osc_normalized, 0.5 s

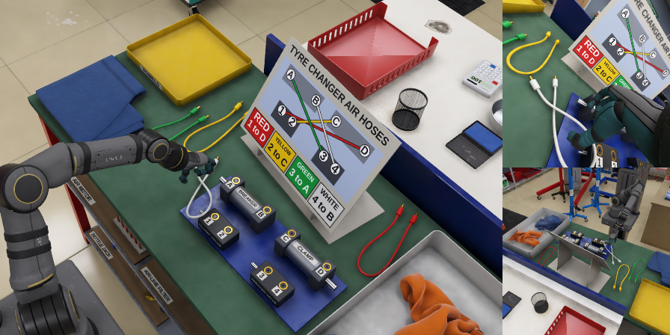R 534 155 94, 0 -1 -100, 97 -26 0, 30, tips 14 8 102, 13 64 92, 5 37 62. Base. Camera 36 -594 1315, 41 45 -80, 77 -64 4

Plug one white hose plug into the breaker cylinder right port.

[0.236, 0.309, -0.184, -0.029, 0.014, -0.377, 0.62, 0.008, 0.090, -0.033, 0.006, -0.027, 0.000, 0.000, 0.000, 0.000, 0.000, 0.000, 0.000]
